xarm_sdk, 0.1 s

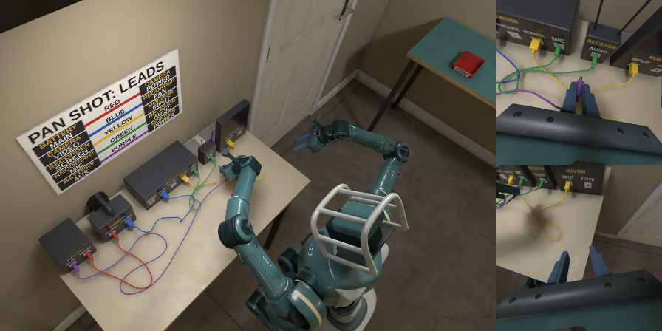R 434 -301 160, 55 27 -79, 44 -90 0, 38. L 593 -20 100, 62 0 -79, -1 -100 0, 11. Base. Camera 92 571 1316, 30 -46 -83, -74 -67 10
right.set_servo_cartesian([434.2, -301.2, 160.1, 179.8, -37.8, 25.9])
right.set_gripper_position(294)
left.set_servo_cartesian([593.3, -19.7, 100.4, -179.9, -38.0, -0.4])
left.set_gripper_position(85)
base.move(0.0, 0.0, 0.0)

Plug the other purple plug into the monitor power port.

right.set_servo_cartesian([434.3, -301.5, 159.8, 179.9, -37.8, 25.9])
left.set_servo_cartesian([593.4, -20.0, 100.4, -179.9, -38.0, -0.4])
left.set_gripper_position(0)
base.move(-0.2, -33.5, 0.0)
